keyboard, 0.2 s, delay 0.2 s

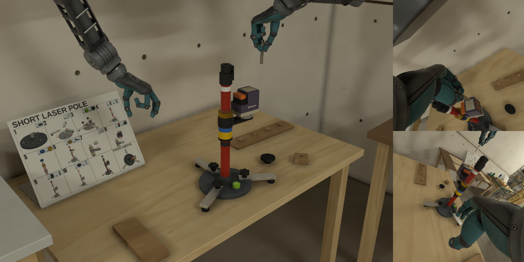R -187 512 1238, 0 100 0, 100 0 1, 57, tips 15 11 124, 24 82 125, 7 83 125, -10 40 66. L 205 333 1324, -7 100 2, 75 6 -66, 0, tips 16 -42 124, 24 -56 125, 6 -53 124, -10 -43 55. Base. Camera 805, -1 42 91, 100 2 0

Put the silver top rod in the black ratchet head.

L> a27 r20 s14 e1
